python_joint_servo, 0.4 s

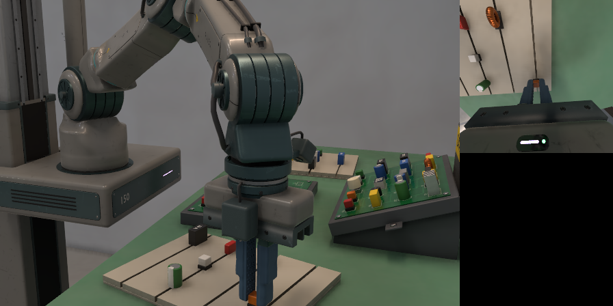R joints 27 58 -32 60 29 69 49, 560 -442 44, 0 0 -100, 96 -27 0, 12. Torso joints 440. Camera 699 -937 327, -32 92 -24, 94 33 1
arm.servo_j([0.466, 1.019, -0.561, 1.042, 0.511, 1.204, 0.858])
arm.gripper.move(0.012)
torso.move(0.440)

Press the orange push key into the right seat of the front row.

arm.servo_j([0.356, 0.832, -0.608, 1.272, 0.479, 1.178, 0.833])
arm.gripper.move(0.000)
